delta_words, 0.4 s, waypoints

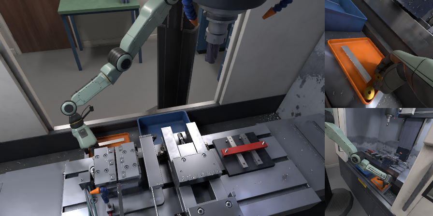R -347 967 605, 0 100 0, 60 0 -80, 22, tips 20 35 148, 31 76 150, 8 76 150, -13 49 71. Base. Camera 1730, 1 73 69, 100 -2 0

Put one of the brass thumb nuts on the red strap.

R up 36 tipnear 1 ccw 2 tipright 1 close 15t500509498i499495498m500495498r500502497 B500500500
